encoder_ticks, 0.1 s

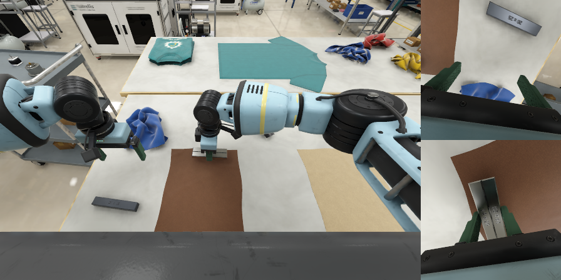R joints 103 9 -99 81 84 -78 -14, 492 2 866, -1 0 -100, -100 6 1, 40. L joints 107 58 -92 119 86 -87 62, 424 262 946, 0 0 -100, 0 100 0, 110. Torso joints 452. Base. Head 0 52. Camera 162 0 1360, 62 0 -79, 0 -100 0
3222,2154,917,2974,3005,1155,1894,40,3266,2703,1004,3401,3023,1063,2749,110,452,0,0,2048,2048,2640

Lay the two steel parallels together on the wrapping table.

3219,2109,918,2892,3011,1160,1846,0,3267,2704,1005,3404,3024,1062,2750,110,452,0,0,2048,2047,2639
